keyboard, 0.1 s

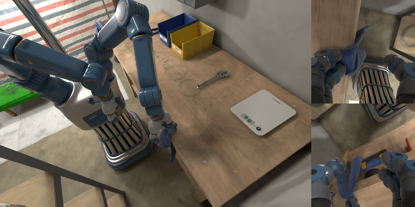R -254 536 370, 0 100 0, 8 0 100, 50, tips 0 -37 116, 16 35 118, -15 35 117. L -53 612 286, 10 97 -21, -75 -7 -66, 60, tips 0 42 116, 15 -41 118, -15 -39 117. Camera 642, -12 80 59, 99 14 0

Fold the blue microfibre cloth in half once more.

L> d5 r1 w4 i2 j1 z2
